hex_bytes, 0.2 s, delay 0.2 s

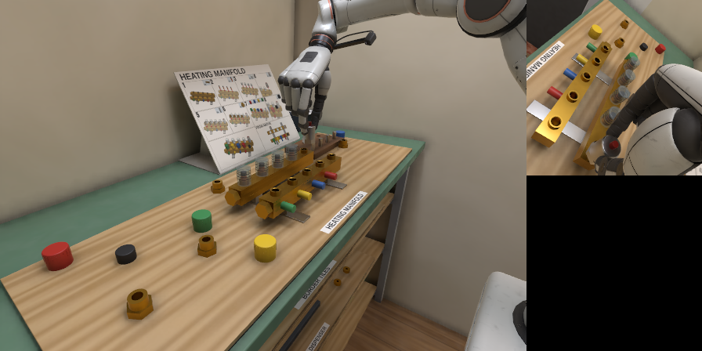R 117 188 740, 0 100 2, -62 2 -78, 13, tips 21 42 176, 23 89 178, 9 64 89, -14 60 80, -31 59 72. Base. Camera 321, -1 41 91, 100 2 0

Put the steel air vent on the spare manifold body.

8008108077FD8007F4FFF800800800800800800800800800800800800800800800800800800
